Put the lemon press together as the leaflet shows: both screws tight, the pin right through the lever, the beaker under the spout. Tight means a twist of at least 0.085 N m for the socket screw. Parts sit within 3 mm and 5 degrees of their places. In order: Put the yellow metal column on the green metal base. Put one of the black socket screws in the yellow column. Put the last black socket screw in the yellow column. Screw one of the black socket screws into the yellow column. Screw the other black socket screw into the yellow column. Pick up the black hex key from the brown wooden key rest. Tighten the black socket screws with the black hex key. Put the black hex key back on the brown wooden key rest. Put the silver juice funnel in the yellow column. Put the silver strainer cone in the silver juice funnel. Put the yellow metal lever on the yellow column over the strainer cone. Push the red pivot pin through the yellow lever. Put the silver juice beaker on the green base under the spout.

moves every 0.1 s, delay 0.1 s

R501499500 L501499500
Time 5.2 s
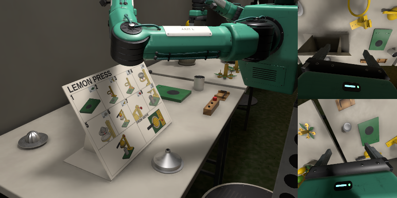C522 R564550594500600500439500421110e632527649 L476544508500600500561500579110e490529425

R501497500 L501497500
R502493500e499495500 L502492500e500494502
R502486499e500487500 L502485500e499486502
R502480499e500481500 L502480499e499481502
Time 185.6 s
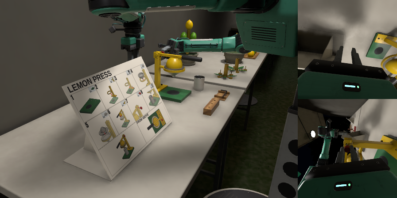C522 R518570584452500413478597513018e634560608 L485571514500600500548500588028e477498422

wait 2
R500498498
R500498497
hold
R500498496
hold
R499498496
R499499496
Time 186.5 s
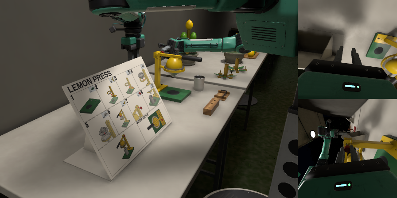C522 R518570584451500413478597513018e634560608 L485571514500600500548500588028e477498422

R500499496
R501499495
R501498495500499500500
hold
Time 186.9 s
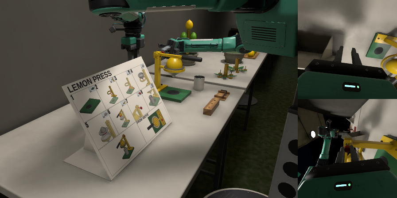C522 R518570584451500413478597513018e635560608 L485571514500600500548500588028e477498422

hold
R499497496
R499496496
R498497496
hold
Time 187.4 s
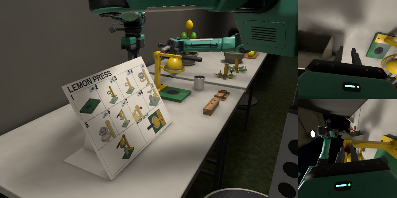C522 R518570584452501412478597513018e634560608 L485571514500600500548500588028e477498422

R498499497
R499499496
R499500496
R500501495
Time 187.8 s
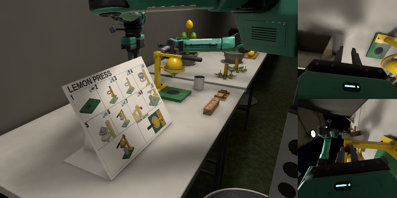C522 R518570585452500412478597512018e634560607 L485571514500600500548500588028e477498422

R501501495
hold
R502500494
hold
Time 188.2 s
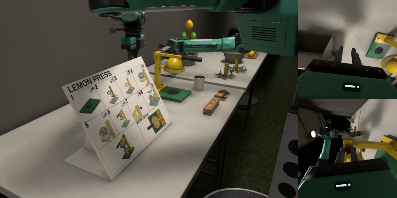C522 R518570584452500413478597512018e634560607 L485571514500600500548500588028e477498422

R502499494
R502498494
hold
R501496495
